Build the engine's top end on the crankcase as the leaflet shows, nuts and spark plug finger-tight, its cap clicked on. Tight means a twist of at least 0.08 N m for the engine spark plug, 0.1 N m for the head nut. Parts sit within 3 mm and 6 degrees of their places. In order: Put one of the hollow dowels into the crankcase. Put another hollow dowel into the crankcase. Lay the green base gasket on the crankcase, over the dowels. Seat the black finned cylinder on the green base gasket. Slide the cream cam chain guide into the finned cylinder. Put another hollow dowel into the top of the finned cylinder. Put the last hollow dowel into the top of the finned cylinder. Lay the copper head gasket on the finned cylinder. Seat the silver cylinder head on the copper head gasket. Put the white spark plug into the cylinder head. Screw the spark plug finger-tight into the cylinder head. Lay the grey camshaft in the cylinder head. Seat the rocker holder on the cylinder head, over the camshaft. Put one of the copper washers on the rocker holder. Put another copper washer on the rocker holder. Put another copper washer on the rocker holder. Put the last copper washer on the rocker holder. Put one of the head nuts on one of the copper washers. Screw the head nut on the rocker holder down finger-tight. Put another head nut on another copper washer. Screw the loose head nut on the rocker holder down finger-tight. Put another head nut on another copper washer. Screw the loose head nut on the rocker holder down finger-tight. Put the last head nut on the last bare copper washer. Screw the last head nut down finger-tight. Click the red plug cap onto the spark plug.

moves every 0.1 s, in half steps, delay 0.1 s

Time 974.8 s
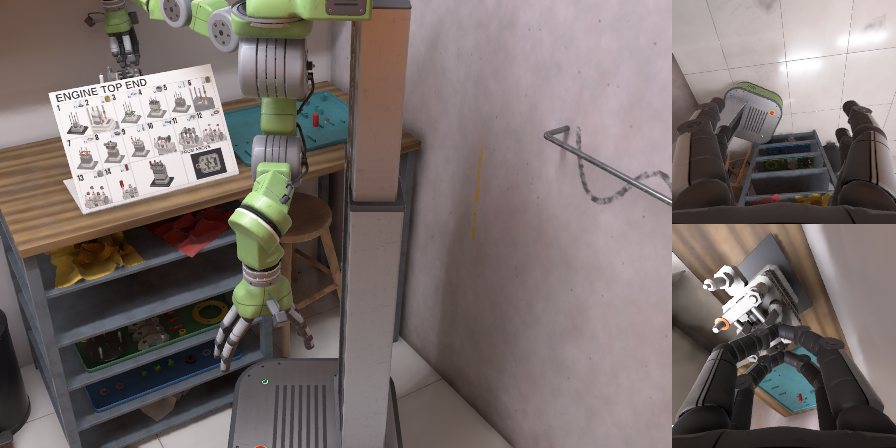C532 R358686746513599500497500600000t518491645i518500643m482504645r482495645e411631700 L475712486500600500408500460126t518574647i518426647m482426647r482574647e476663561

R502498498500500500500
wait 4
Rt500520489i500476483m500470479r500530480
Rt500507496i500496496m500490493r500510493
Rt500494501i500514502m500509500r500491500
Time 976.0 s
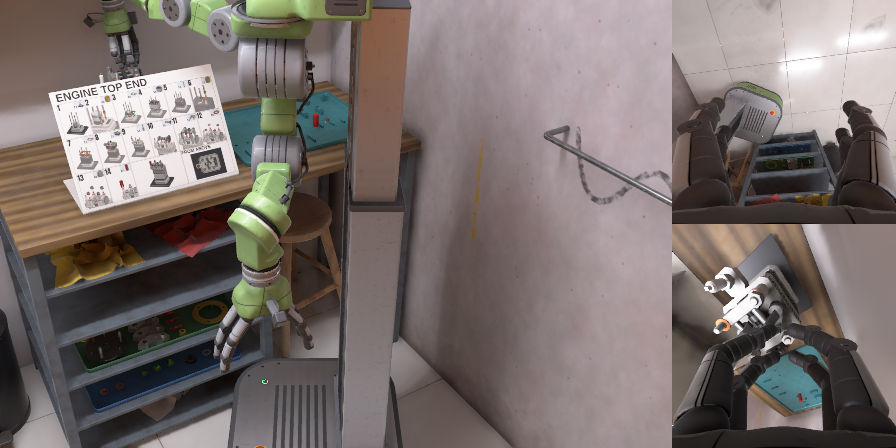C532 R358686746514599500497500600014t519484646i518514645m482515646r482485646e411631700 L474712486500600500408500460126t518574647i518426647m482426647r482574647e476663561

Ri500501501
hold
hold
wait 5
R510494502502498494500
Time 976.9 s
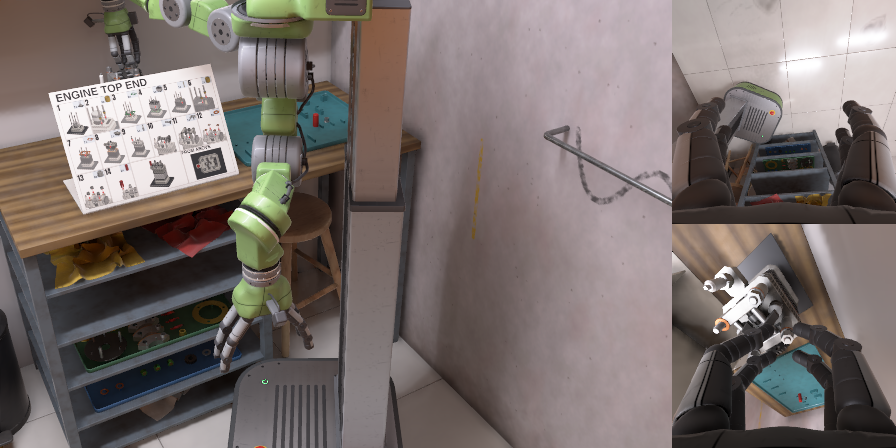C532 R358686747514599500497500600021t518482646i518518647m482518646r482482646e411631700 L474712486500600500408500460126t518574647i518426647m482426647r482574647e476663561

R518492506502490490500
R518494510502456492500
R510496512500418496500
R502498512498400498500
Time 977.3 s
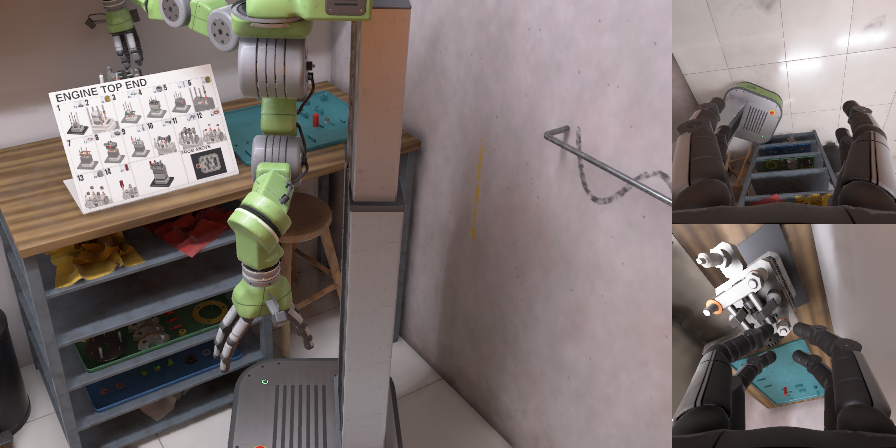C532 R361685749518598505476500597021t518482646i518518647m482518646r482482646e410631700 L474712486500600500408500460126t518574647i518426647m482426647r482574647e476663561

R498498510498396500500
R494498508500396500500
R492498504500396500500
R490498502498396498500
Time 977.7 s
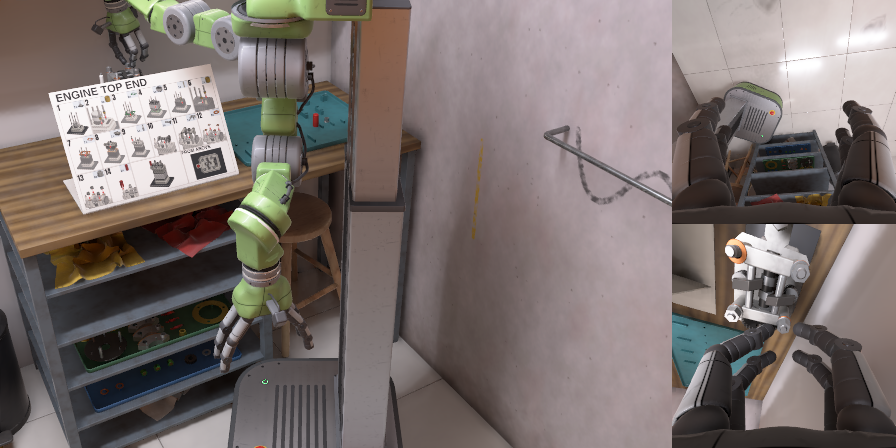C532 R359685751510598515415501553021t518482646i518518647m482518646r482482646e412641697 L474712486500600500408500460126t518574647i518426647m482426647r482574647e476663561

R490498500498396498500
R490498500498394500500
R490500496498394500500
R490502494498396500500
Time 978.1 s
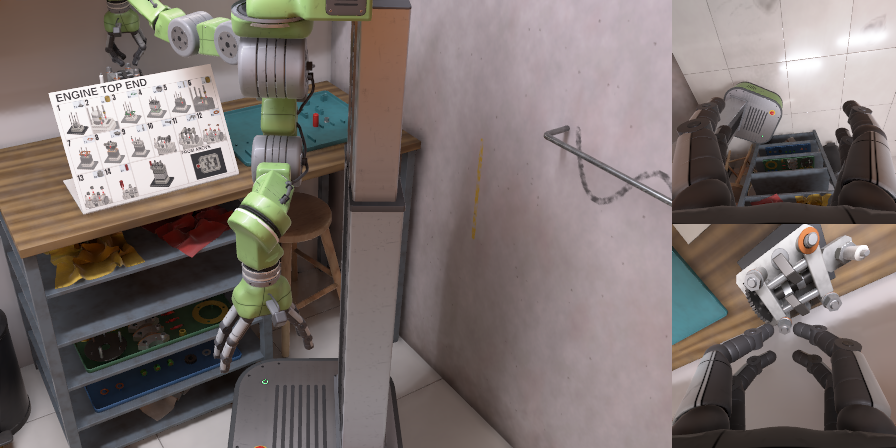C532 R356685752498599517402502479021t518482646i518518647m482518646r482482646e415648696 L474712486500600500408500460126t518574647i518426647m482426647r482574647e476663561

R490502490498396500500
R492502490498394500500
R496504488498402500500
R498500492500438502500
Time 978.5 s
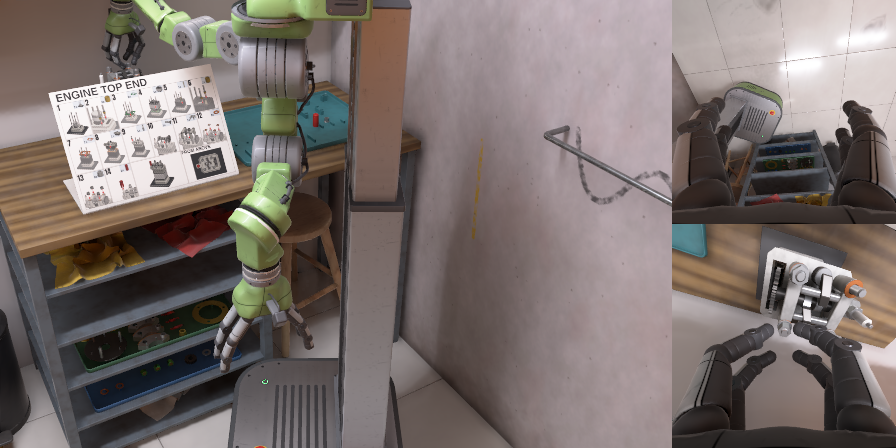C532 R353686750488599510444501417021t518482646i518518647m482518646r482482646e417651698 L474712486500600500408500460126t518574647i518426647m482426647r482574647e476663561

Re496512506
R502498498500496500500
hold
hold
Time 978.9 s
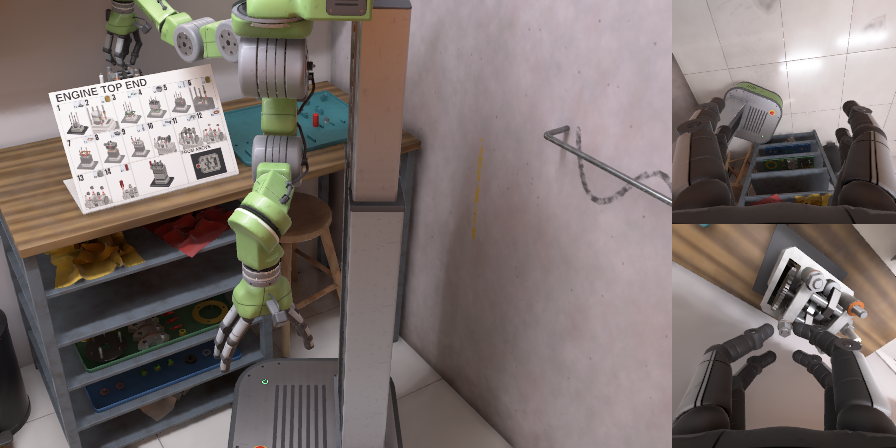C532 R353686749486599507460501408020t518482646i518518647m482518646r482482646e417652699 L474712486500600500408500460126t518574647i518426647m482426647r482574647e476663561

hold
hold
hold
Ri500500499
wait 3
R502498496500504500500t500504500i500496500m500495500r500504500
hold
R502498496500504500500t500504500m500495500r500504500
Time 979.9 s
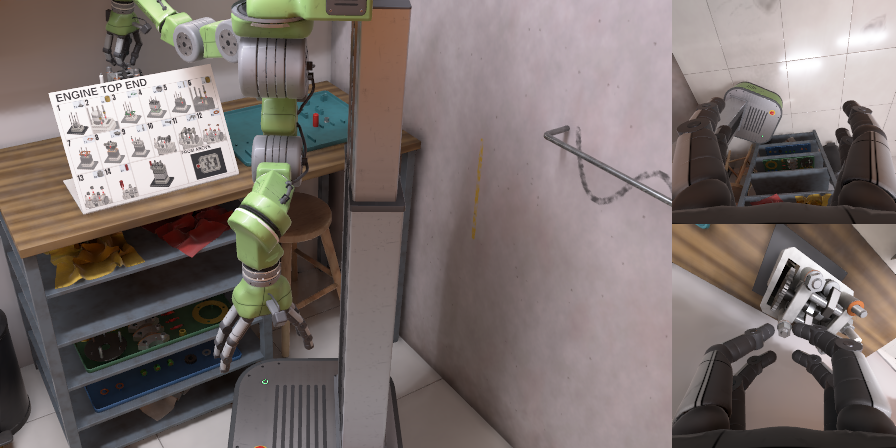C532 R353686749486599507459501409017t518484646i518516646m482516647r482484646e417652699 L474712486500600500408500460126t518574647i518426647m482426647r482574647e476663561

Rt500504500i500496500m500495500r500504500
Rt500504500m500495500r500504500
Rt501500500i500496500m500495500r500504500
Rt500499500i500501500m500495500r500504500
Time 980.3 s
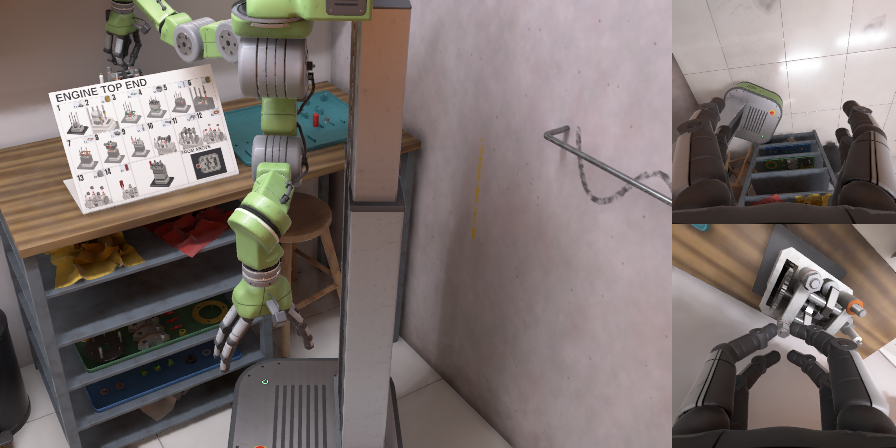C532 R353686749486599507458501409010t518487647i518513646m482510647r482488646e417652698 L474712486500600500408500460126t518574647i518426647m482426647r482574647e476663561

R502498498500504500500m500495500r500504500
R504498500502524500500m500496500r500504500
R506498504502546500500r500504500
R508498504502558502500t500506498i500492497m500492496r500507497e496504494
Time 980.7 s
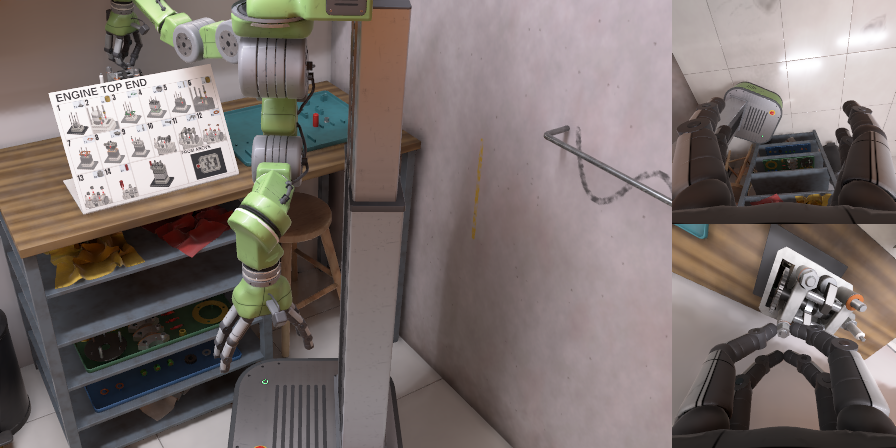C532 R353686749487599509447501415012t518486647i518514646m482506647r482492647e417652698 L474712486500600500408500460126t518574647i518426647m482426647r482574647e476663561

R508496504502560502500t500518492i500476489m500476486r500523487e496502496
R508496504502560500500t500527485i500464478m500464474r500535475e494498496
R508496504500560500500t500528483i500461474m500462470r500537472e494492498
R508496502500560500500t500528483r500537472e494490498
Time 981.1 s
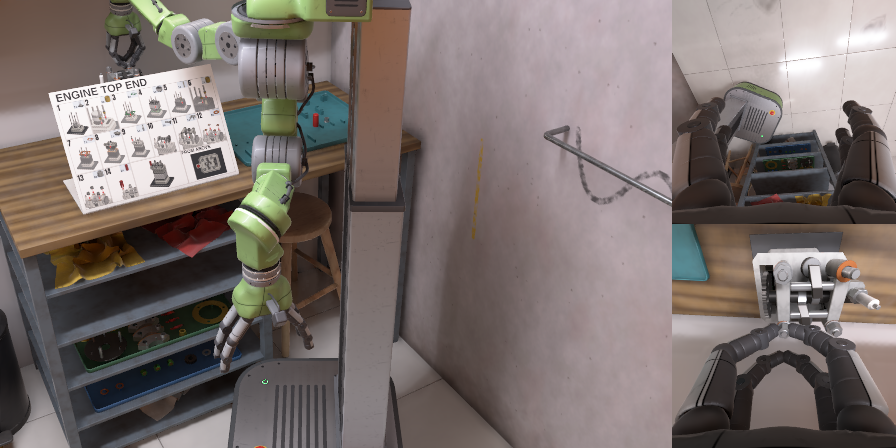C532 R355687751492599515416502446004t518489646i518509644m482504646r482494645e416652697 L474712486500600500408500460126t518574647i518426647m482426647r482574647e476663561

R508496500502560500500t501525486i500467480m500465475r500534477e492490496
R508496500502560500500t501519491i500475487m500472483r500527484
R508496500502556500500t501513494i500482492m500480489r500520490
R506496500502536500500t500512495i500484493m500481490r500518491
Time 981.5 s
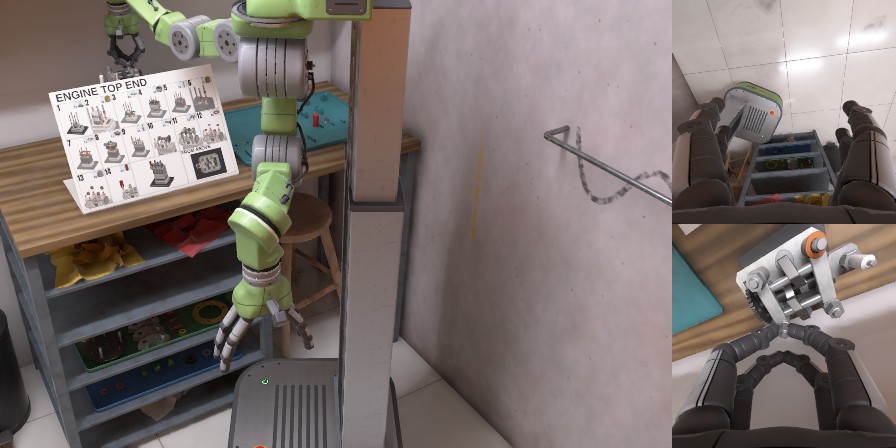C532 R356686751500599517401502487005t519489646i518510645m482504646r482494645e415650696 L474712486500600500408500460126t518574647i518426647m482426647r482574647e476663561

hold
hold
hold
R504498498
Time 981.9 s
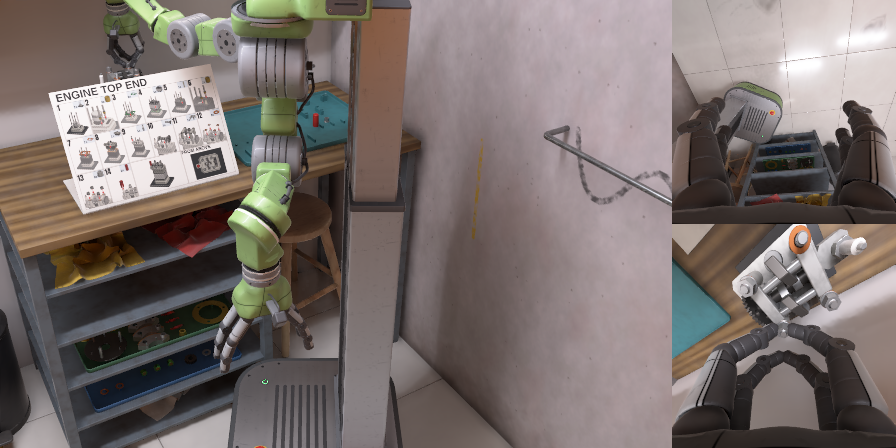C532 R357686751502598518400502497006t519488647i518510645m482504646r482494646e414649696 L474712486500600500408500460126t518574647i518426647m482426647r482574647e476663561

R504498498500502500500
R506498500500514500500
R508498500500528500500
R508498498500534500500t500515493i500480491m500479488r500520489
R508498498502532500500t500518491i500476487m500475485r500524486
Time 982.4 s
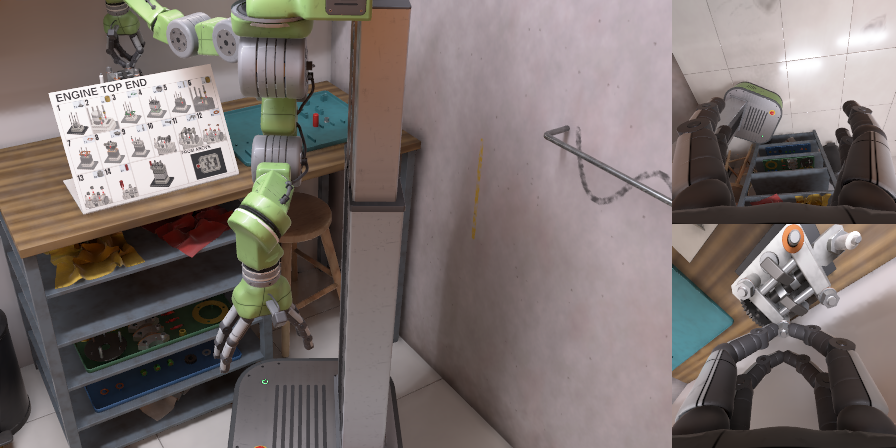C532 R357686751503598517400502507007t518488647i518511645m482504646r482494646e414648696 L474712486500600500408500460126t518574647i518426647m482426647r482574647e476663561

R506498498502522500500t500521489i500472484m500471482r500528483
Rt500523487i500468481m500468478r500531479
Rt500526485i500465478m500465475r500534476
Rt500528483i500462474m500462471r500537472
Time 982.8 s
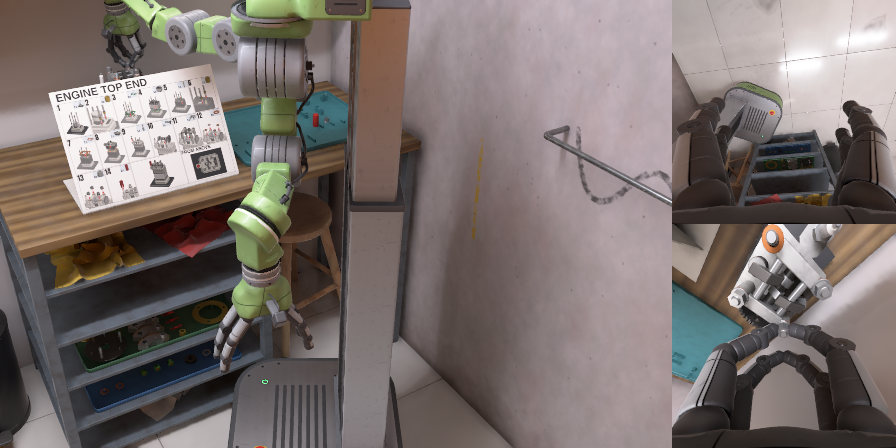C532 R358686751506598518403502523007t518488646i518511645m482504646r482494646e413647696 L474712486500600500408500460126t518574647i518426647m482426647r482574647e476663561

R504498500500502500500
R506498498500514500500r500537473
R508498498500528500500
R508498498500534500500
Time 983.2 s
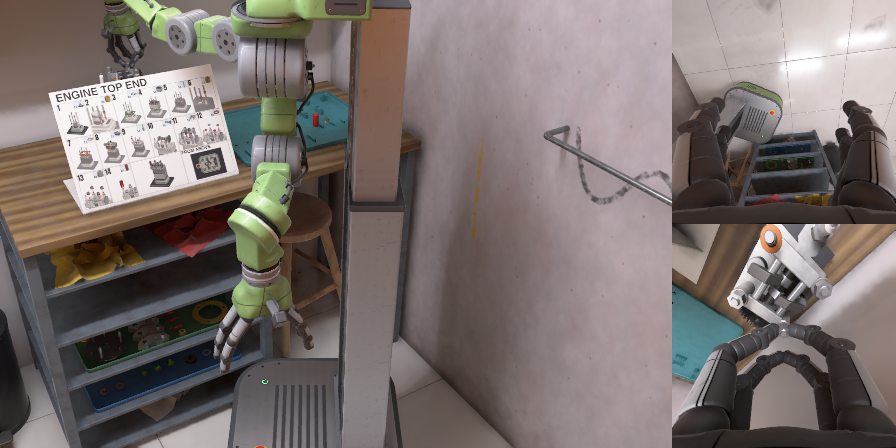C532 R358686751507598517404502527006t519489646i518511645m482503646r482494645e413646696 L474712486500600500408500460126t518574647i518426647m482426647r482574647e476663561

R508498498500532500500
R506498498500522500500
hold
hold
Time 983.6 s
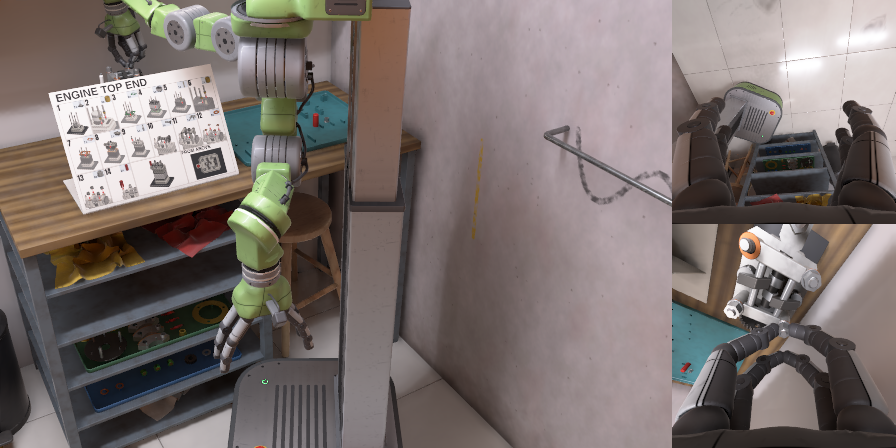C532 R359686751510598515412501547006t519489646i518511645m482503646r482494645e413644697 L474712486500600500408500460126t518574647i518426647m482426647r482574647e476663561

R506498498500514500500
R508498496500528500500
R508498496502534500500
R508498496502534500500
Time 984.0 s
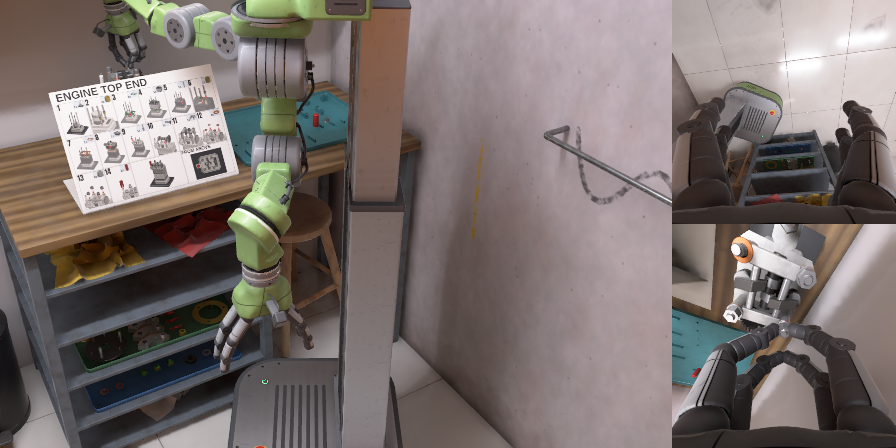C532 R359686751511598515416501554006t519489646i518511645m482503646r482494645e412643697 L474712486500600500408500460126t518574647i518426647m482426647r482574647e476663561

R506498496500522500500
R506498498
hold
hold
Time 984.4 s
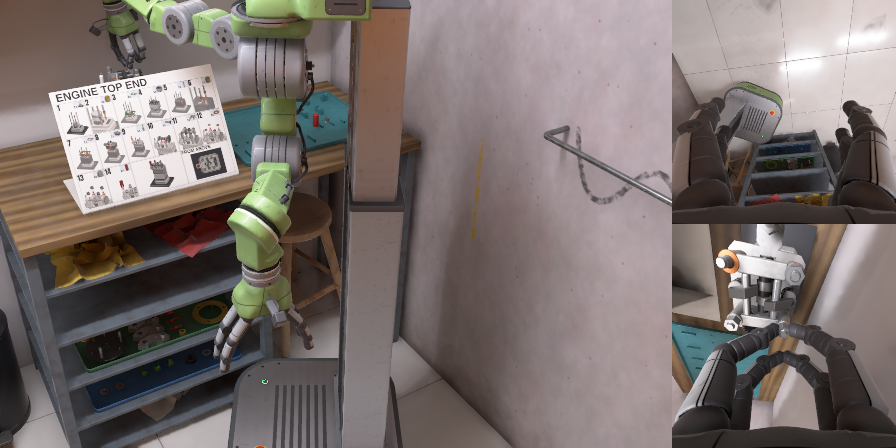C532 R359686750513598513427501569006t519489646i518511645m482503646r482494645e412641697 L474712486500600500408500460126t518574647i518426647m482426647r482574647e476663561

hold
R506498498500514500500e498496502
R508498496500530500500
R508498494500536500500
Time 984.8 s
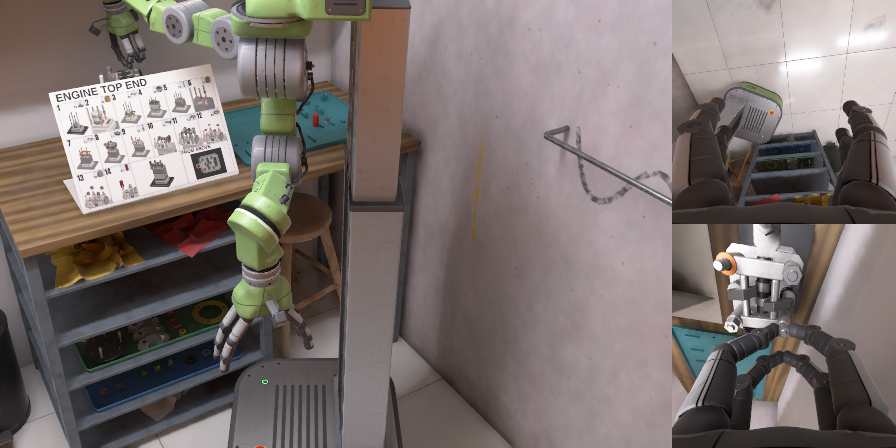C532 R360686750514598512432501573006t519489646i518511645m482503646r482494645e412640697 L474712486500600500408500460126t518574647i518426647m482426647r482574647e476663561

R508498496500534500500
R506498496500520500500i501462474
R506498498500508498500i501462474
Rt499527484i501462474
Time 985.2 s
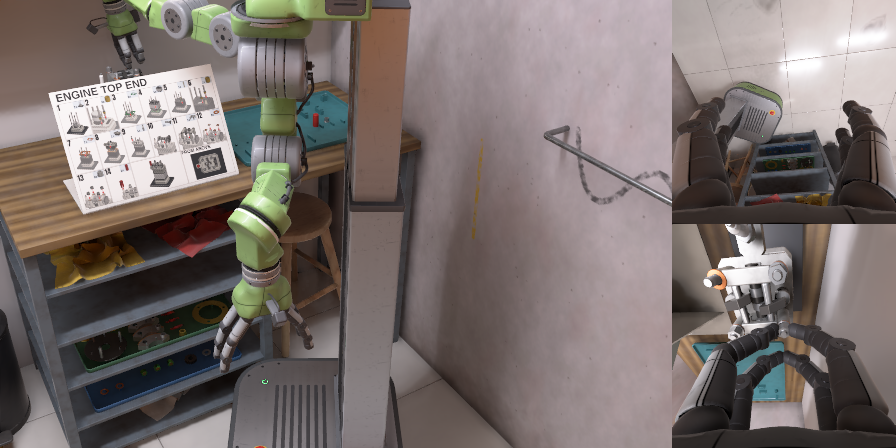C532 R360686750516598509447501585006t519489646i518511645m482503646r482494645e411637698 L474712486500600500408500460126t518574647i518426647m482426647r482574647e476663561

Ri501462474
R506498498500502500500i501462474
R506498496502514500500t500527484i502462474
R508498494502528500500i502462474
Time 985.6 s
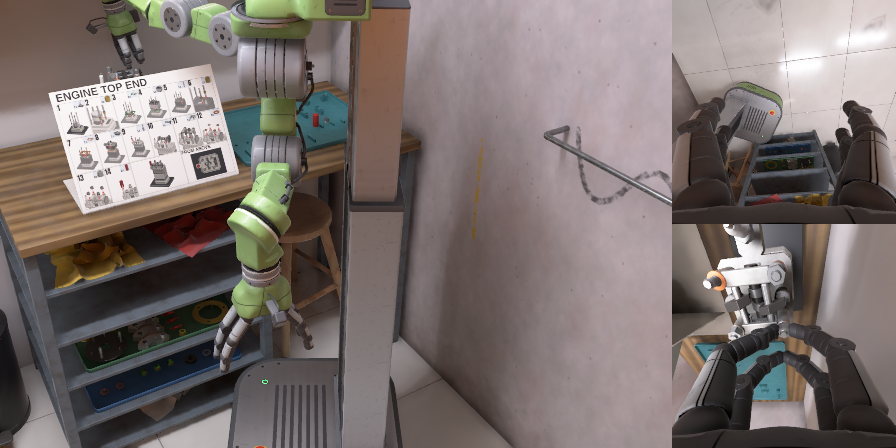C532 R360686749517598509449501586006t518489646i518511645m482503646r482494645e411637698 L474712486500600500408500460126t518574647i518426647m482426647r482574647e476663561

R508498494500534500500i501462474e498488506
R506498494500532500500i501462474e496488506
R506498496500520500500i502462474
R506498498500508500500i502462474
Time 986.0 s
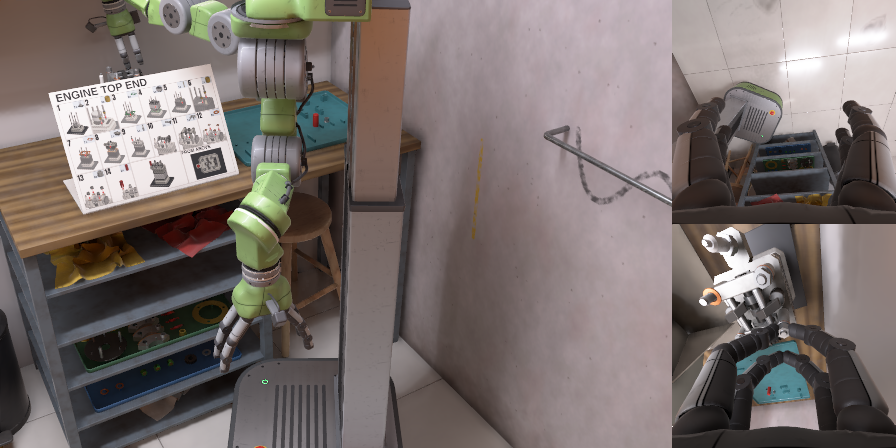C532 R360686749518598506470500595006t518489646i518511645m482503646r482494645e411635699 L474712486500600500408500460126t518574647i518426647m482426647r482574647e476663561

Ri502462474
Ri502462474
R506498498500502500500i502462474
R506498496500514500500i502462474
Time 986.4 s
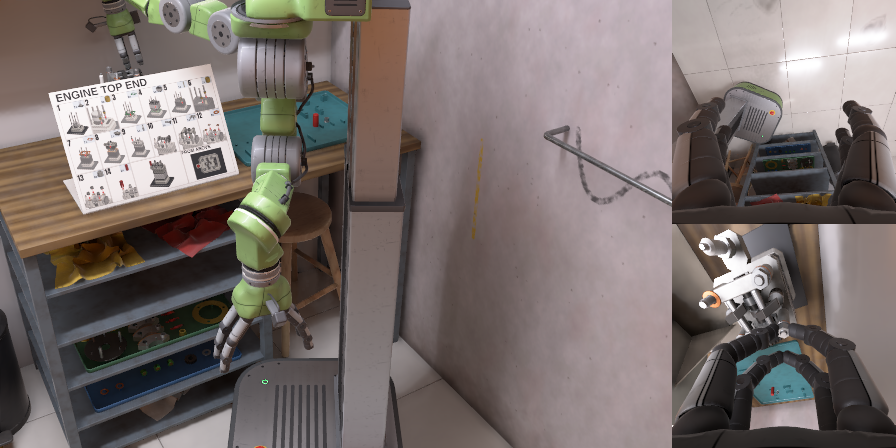C532 R360686749518598505471500596006t518489646i518511645m482503646r482494645e411634699 L474712486500600500408500460126t518574647i518426647m482426647r482574647e476663561

R506498494500528500500i502462474
R506498494500536500500i502462474
R506496494500534500500i502462474
R506498494500522500500i502462474
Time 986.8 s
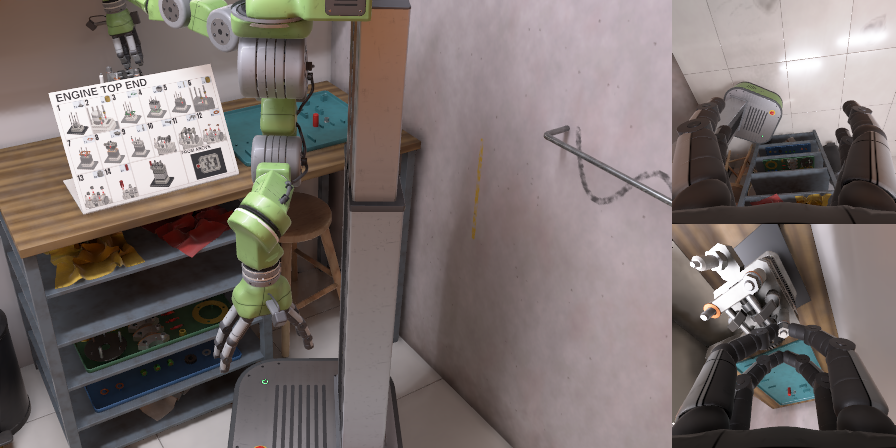C532 R361686748519598502491500600006t518489646i518511645m482503646r482494645e410631700 L474712486500600500408500460126t518574647i518426647m482426647r482574647e476663561

Ri502462474
Ri502462474
Ri502462474
R506496496500502500500i502462474
R506496496502514500500i502462474
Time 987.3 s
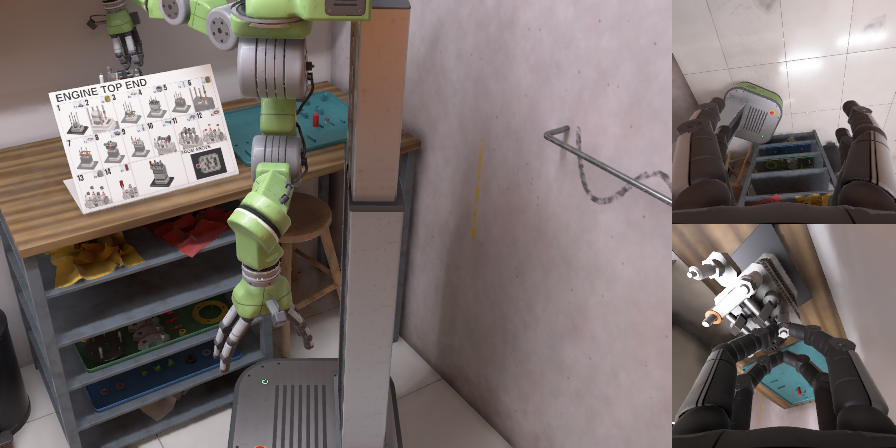C532 R361686748519598500497500600006t518489646i518511645m482503646r482494645e410630700 L474712486500600500408500460126t518574647i518426647m482426647r482574647e476663561

R506498494502526500500i502462474
R506496492500534500500i502462474
R504496492500534500500i502462474e498486506
R504498494500522500500i502462474e498494504
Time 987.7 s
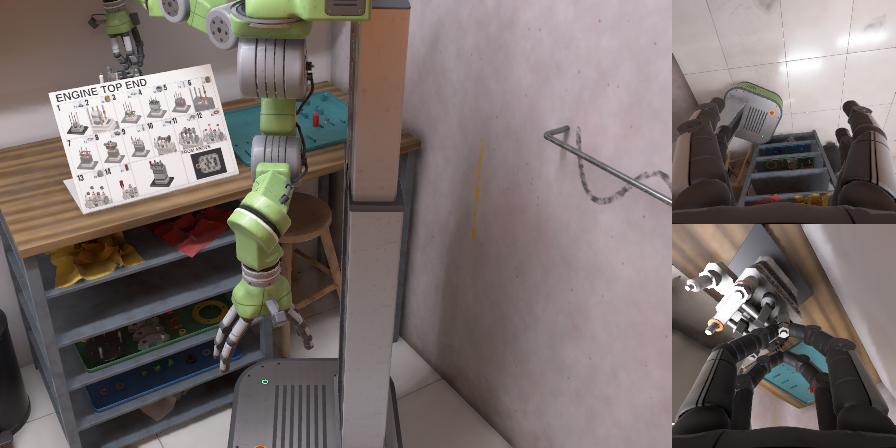C532 R361686747519598498514499599006t518489646i518511645m482503646r482494645e410627701 L474712486500600500408500460126t518574647i518426647m482426647r482574647e476663561

Ri502462474
Ri502462474
Ri502462474
Ri502462474
Ri502462474
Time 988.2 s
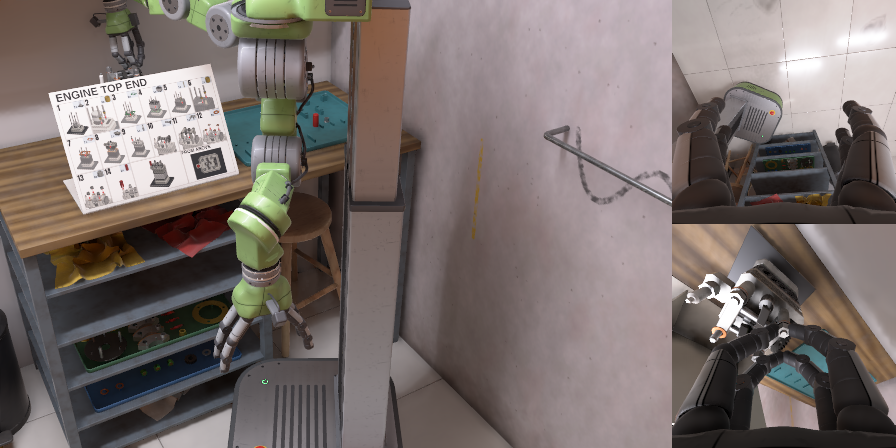C532 R361686747518598496523499597007t518488646i518511645m482504646r482494646e410627701 L474712486500600500408500460126t518574647i518426647m482426647r482574647e476663561

Ri502462474
Ri502462474
Rt500523487i502466478m500467476r500533478
Rt500510496i501484493m500485492r500515493
Rt500499500i500500501m500500501r500500501
Rt500499500i500501500m500501500r500499500
R504498496t500499500i500501500m500501500r500499500
Rt500499499i500501499m500501499r500499499
Rt500496499i500504499m500504499r500496499
Rt500494500i500506500m500510500r500492500
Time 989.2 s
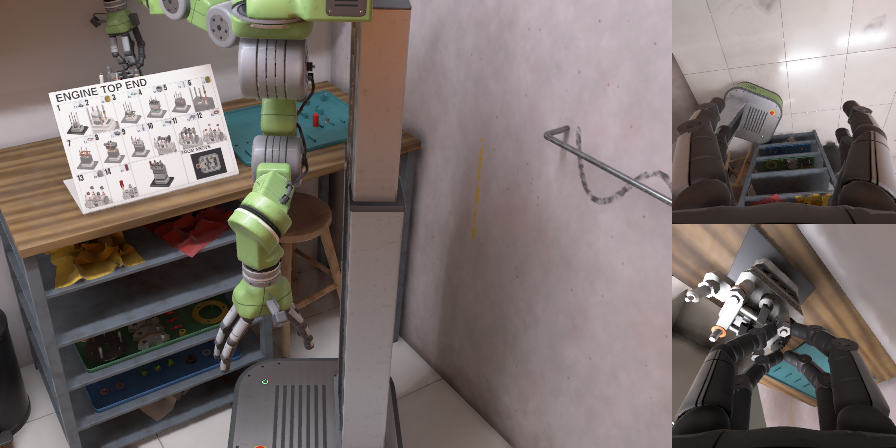C532 R361686746518598496523499597012t519486646i518514646m482506646r482491646e410627701 L475712486500600500408500460126t518574647i518426647m482426647r482574647e476663561

Rt500496501i500506501m500510501
Rt500499501i500502501m500508501r500494501
R502498498500498500500i500499501m500504500
R504498502500466500500
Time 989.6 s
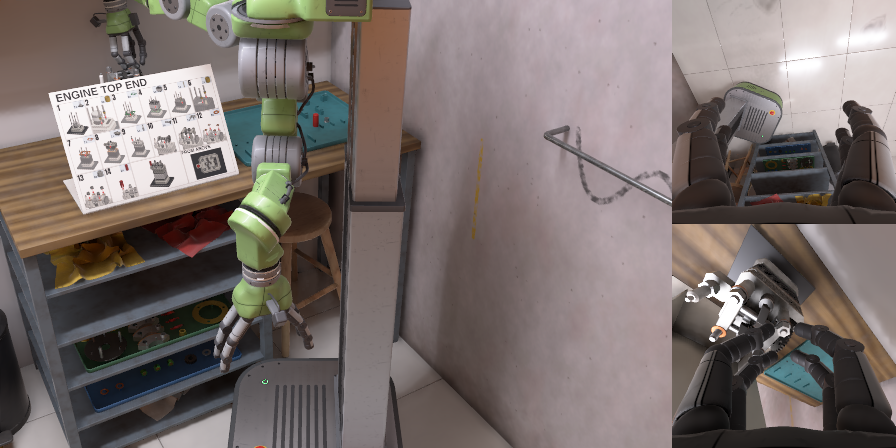C532 R361686746518598496523500597021t519483646i518519646m482516647r482484646e410627701 L474712486500600500408500460126t518574647i518426647m482426647r482574647e476663561

R504498508500424500500
R502498510498400500500
R500498510498394498500e504556486 Le500498500
R498498510500394500500
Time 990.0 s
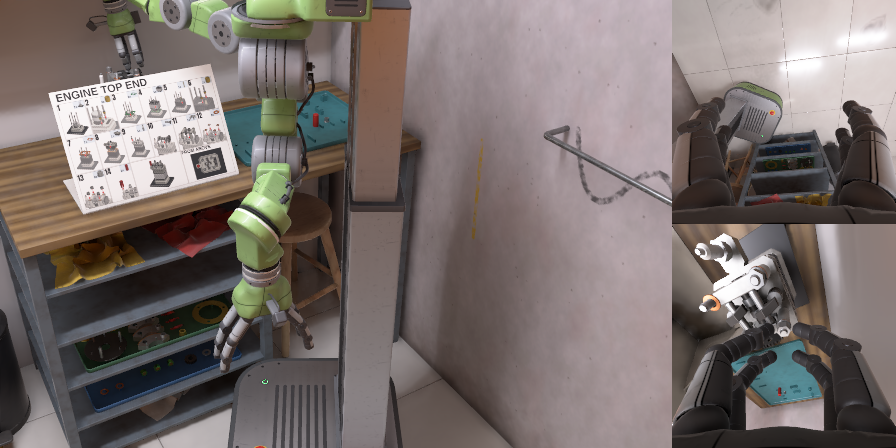C532 R361686749518598505469501595019t519482647i518518647m482517646r482483647e411632699 L474712486500600500408500460126t518574647i518426647m482426647r482574647e476663561

R496498508500394500500
R492498508498394500500
R490498504498394498500
R490498502500394498500
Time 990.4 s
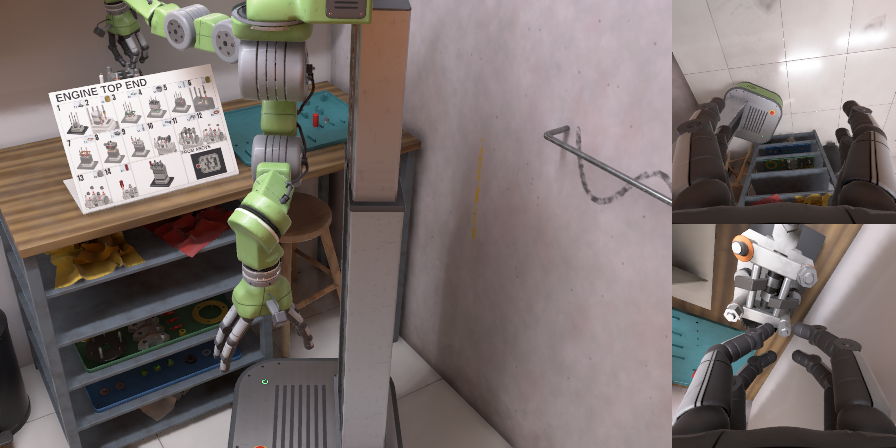C532 R359686751509598515411501545019t519482647i518518647m482517646r482483647e413644697 L474712486500600500408500460126t518574647i518426647m482426647r482574647e476663561

R490498500500394500500
R490498498498394500500
R490498494498394500500
R490498492498394500500
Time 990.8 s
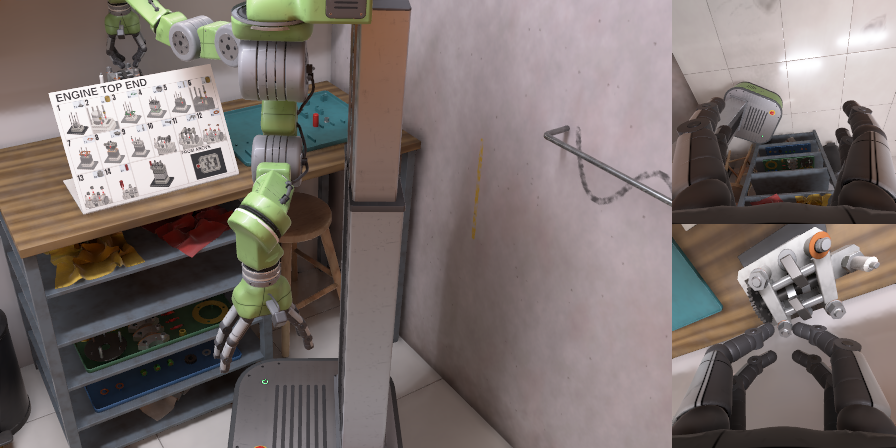C532 R356686751496599517405502470019t519482647i518518647m482517646r482483647e415650696 L474712486500600500408500460126t518574647i518426647m482426647r482574647e476663561

R492498490498394500500
R494498488498394500500
R496498488498394500500
R498500486500394500500
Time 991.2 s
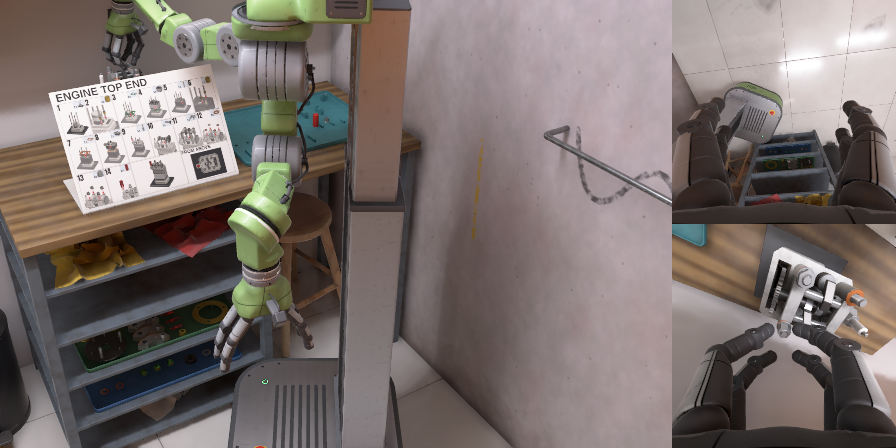C532 R353686749486599508454501411019t519482647i518517647m482517646r482483647e417653698 L474712486500600500408500460126t518574647i518426647m482426647r482574647e476663561

R500498484500394500500
R504498484498394500500
R506498486498394500500
R508498488498396500500
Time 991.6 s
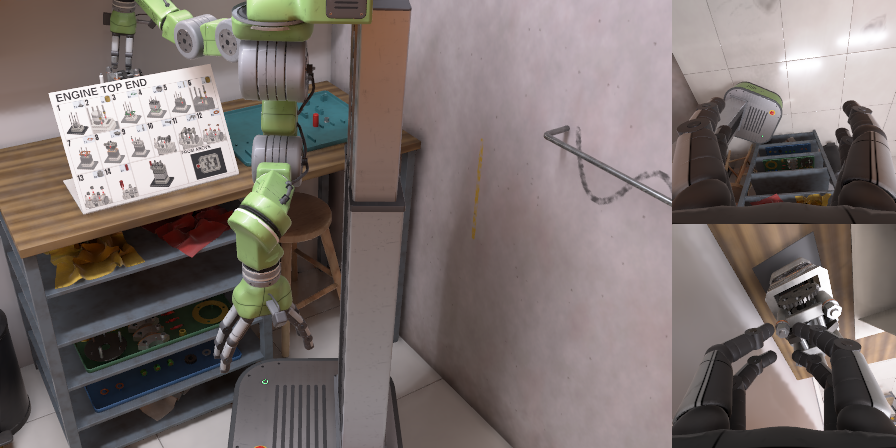C532 R353686746485599495529500404019t519482647i518517647m482517646r482483647e417651701 L474712486500600500408500460126t518574647i518426647m482426647r482574647e476663561

R510498488498398500500
R508498492500430500500
R504498494500470500500i500501500
hold
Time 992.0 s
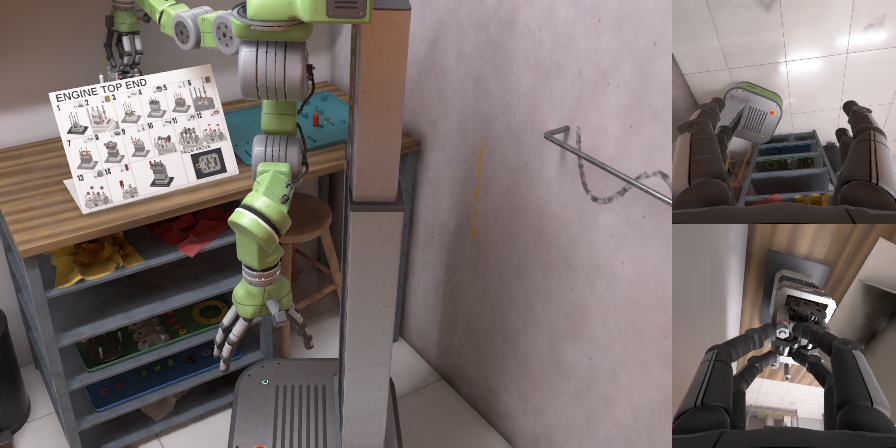C532 R354686744491599487578499438019t519482647i518517647m482517646r482483647e416646703 L474712486500600500408500460126t518574647i518426647m482426647r482574647e476663561

hold
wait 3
Rt500505500i500495500m500495500r500505500
hold
R502498498t500505500r500505500
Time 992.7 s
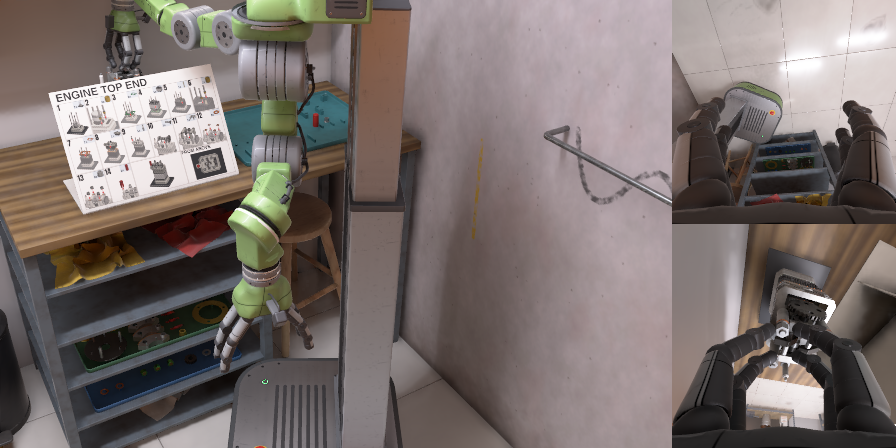C532 R354686744491599486578499438016t519484647i518516647m482515647r482485647e415646703 L474712486500600500408500460126t518574647i518426647m482426647r482574647e476663561

Rt500501500i500495500m500495500r500505500
Ri500495500m500495500r500505500
Rt500499500i500499500m500495500r500505500
Rm500495500r500505500
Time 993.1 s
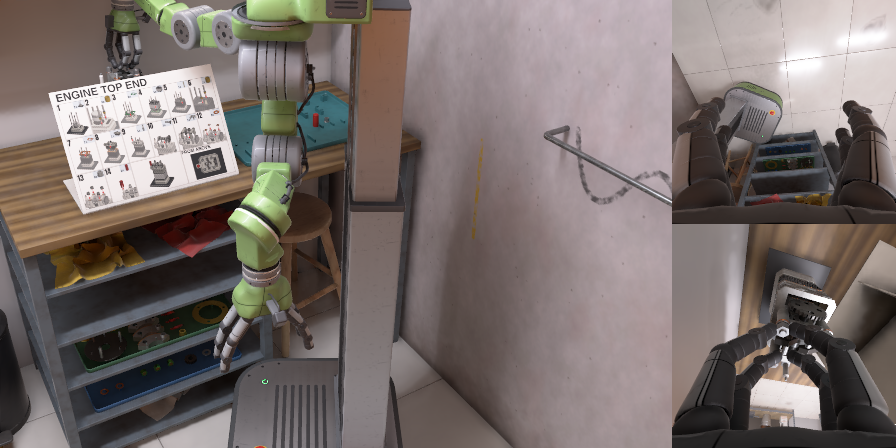C532 R354686744491599487578499438011t519485647i518512647m482510647r482491647e415646703 L475712486500600500408500460126t518574647i518426647m482426647r482574647e476663561

Ri500501500m500495500r500505500
Rt500513495i500483493m500486493r500515493
Rt500524488i500468482m500472481r500528481
Rt500530482i500459471m500463470r500538470
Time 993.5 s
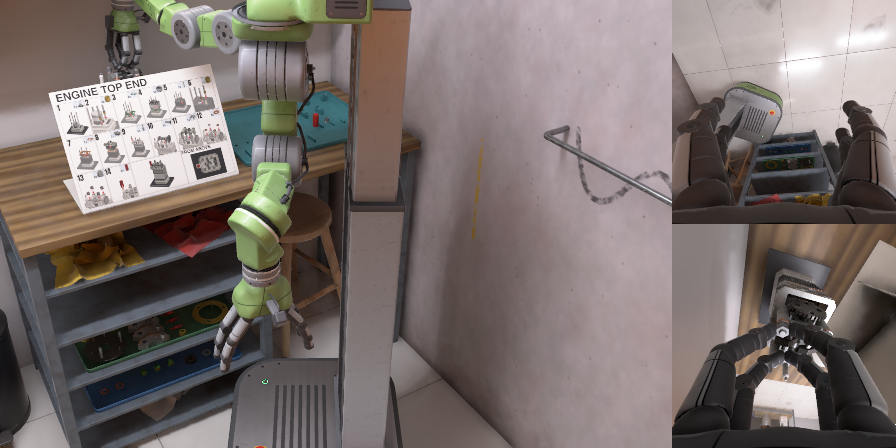C532 R354686744491599486578499438008t519487647i518511646m482506646r482495647e415646703 L474712486500600500408500460126t518574647i518426647m482426647r482574647e476663561

Rt500529483i500460472m500464472r500536472
R500498500500516500500m500465474
R498498502502542500500
R498498504502562502500e506526492 Le500498500
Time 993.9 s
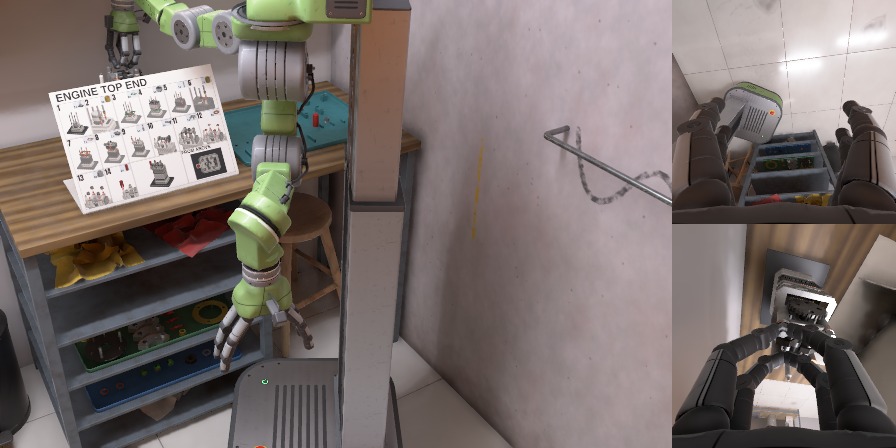C532 R354687744490599487573498432003t518490645i518509645m482504644r482496645e415646703 L474712486500600500408500460126t518574647i518426647m482426647r482574647e476663561

R498498504502570502500r500536473
R498498506502572502500
R500498506502572500500
R500498506502572500500
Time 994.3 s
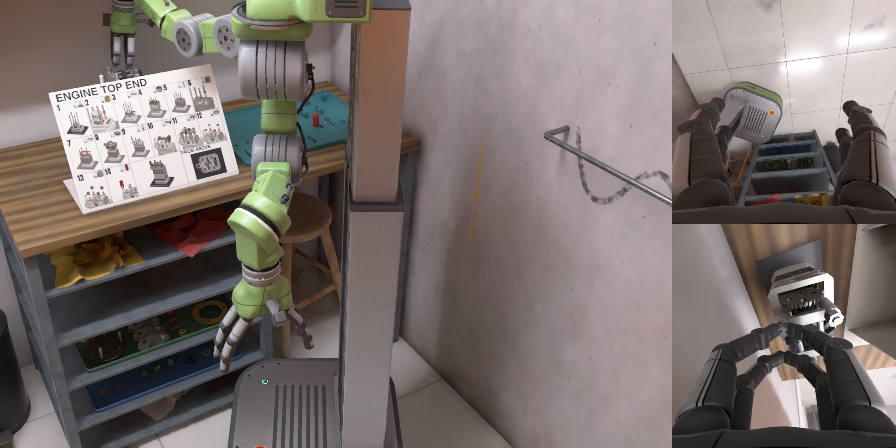C532 R353687746485599495530500405004t518489646i518509646m482504645r482495645e417650702 L474712486500600500408500460126t518574647i518426647m482426647r482574647e476662561

R502498506502570500500
R502498506500554502500
R504498502500528502500
hold
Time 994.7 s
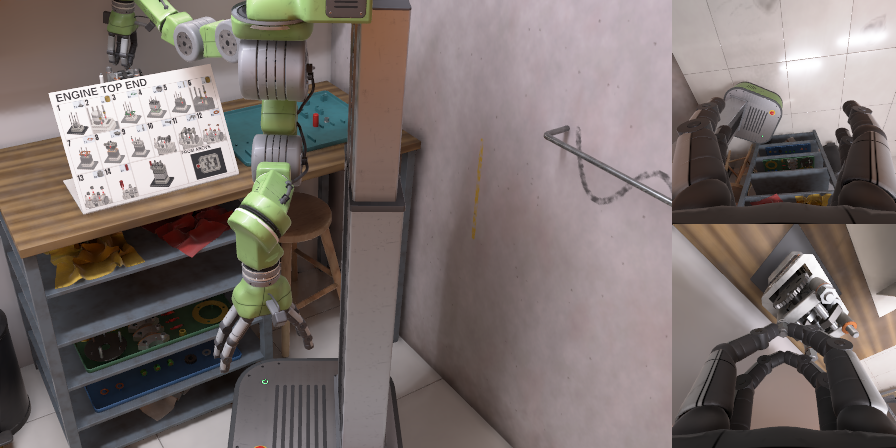C532 R353686748484599502487500401005t518488646i518509646m482504645r482495645e417652700 L474712486500600500408500460126t518574647i518426647m482426647r482574647e476662561

hold
R502498500500510500500
R504498502500522500500
R504498502502528500500
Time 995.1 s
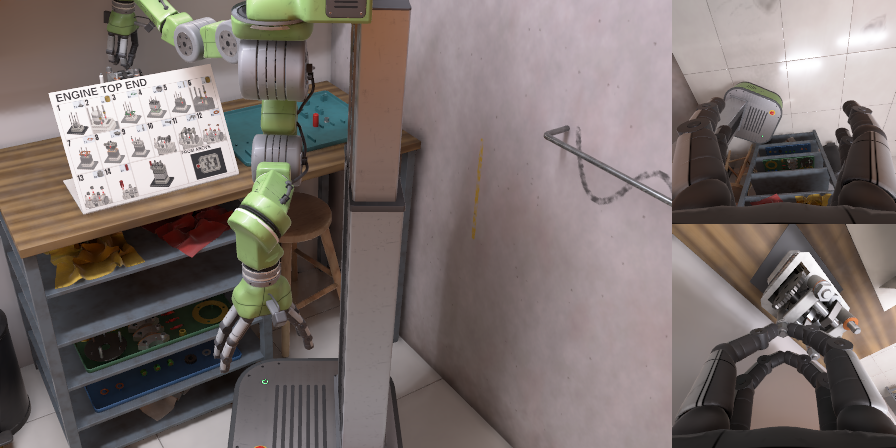C532 R353686748484599503480500402006t518488646i518510646m482504645r482495645e417652699 L474712486500600500408500460126t518574647i518426647m482426647r482574647e476662561

R504498502502530500500
R504498502500530500500
R504498502500526500500
R504498500500516500500
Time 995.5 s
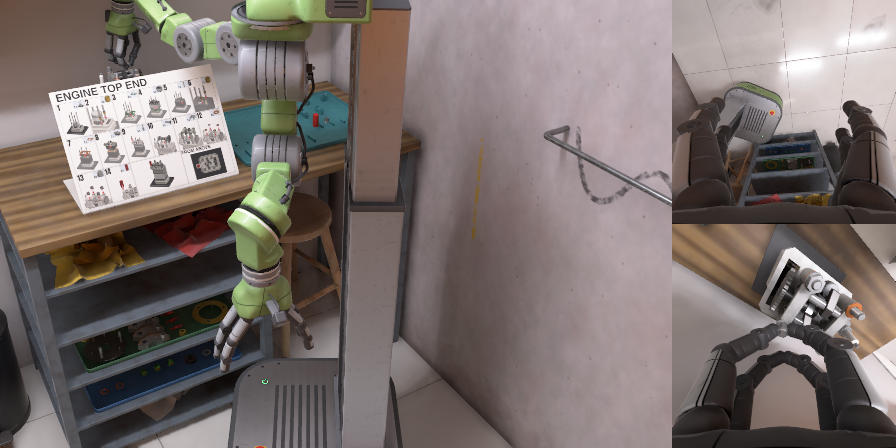C532 R353686749486599507460501408006t518488646i518510646m482504645r482495645e417652699 L474712486500600500408500460126t518574647i518426647m482426647r482574647e476662561

hold
hold
R504498500502512500500
R504498502502524500500
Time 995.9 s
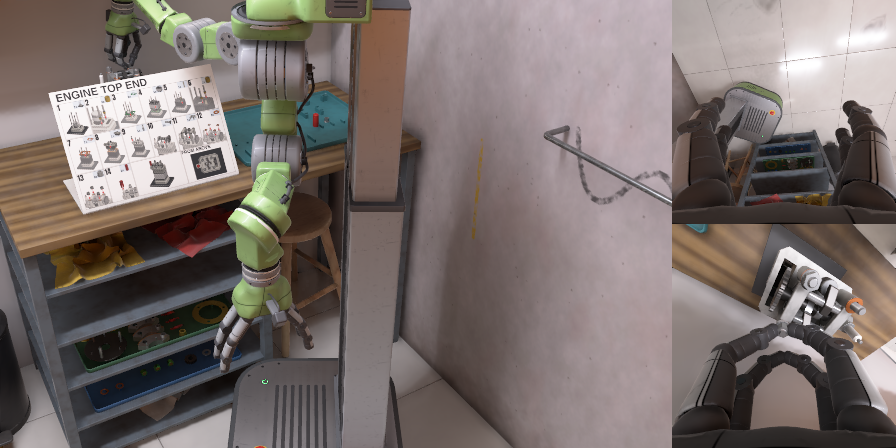C532 R353686749486599508455501411006t518488646i518510646m482504645r482495645e417652698 L474712486500600500408500460126t518574647i518426647m482426647r482574647e476662561

R504498502502528500500
R506498502500528500500
R506498502500528500500
R506498502502526500500
